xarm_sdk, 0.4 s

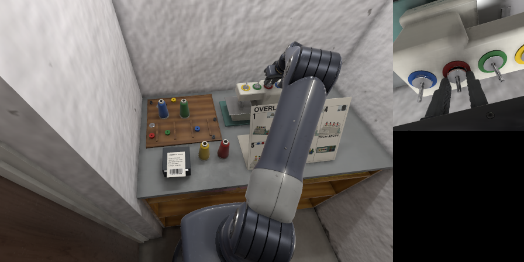R 695 -296 208, 41 1 -91, -1 100 0, 26. Base. Head -7 54. Camera 14 143 818, 58 -7 -81, -13 -99 0
arm.set_servo_cartesian([695.2, -295.6, 208.4, 179.9, 24.1, -179.3])
arm.set_gripper_position(205)
base.move(0.0, 0.0, 0.0)
head.move(-7.3, 54.0)

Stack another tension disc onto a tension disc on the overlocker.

arm.set_servo_cartesian([695.2, -295.7, 204.4, 179.9, 24.1, -179.3])
arm.set_gripper_position(2)
base.move(0.0, -0.1, 0.0)
head.move(-7.2, 53.9)
